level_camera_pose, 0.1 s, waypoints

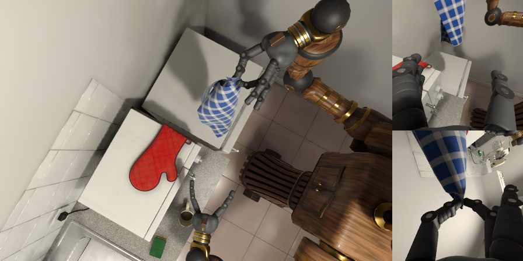R 109 601 190, -79 41 -45, 40 -22 -89, 0, tips 0 -1 143, 23 89 140, 0 17 145, -23 78 145. L 57 889 -140, 22 27 94, 97 -5 -22, 126, tips 0 76 145, 23 -74 147, 0 -74 147, -23 -74 147. Camera 1385, 0 100 8, 100 0 0
R527650297421541455540478411000t500500500i500500500m500500500r500500500 L514722215522527594597495478126t500500500i500500500m500500500r500500500

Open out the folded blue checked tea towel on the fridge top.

R526640294423538448553493416000t500525482i500500499m500458472 L514722215522526594598496478126
